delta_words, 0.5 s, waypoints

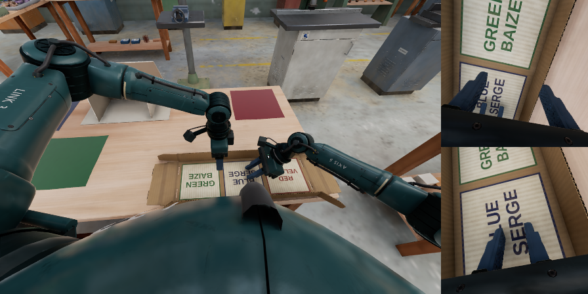R 109 546 310, -63 78 -3, -6 -1 100, 30. L -6 473 330, 0 100 0, -7 0 100, 78. Base. Head 10 52. Camera 564, 0 79 62, 100 0 0

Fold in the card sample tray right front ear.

R right 2 down 14 near 1 tipright 1 open 1 L left 85 down 6 away 29 tipaway 0 close 67 B500500500 E499500
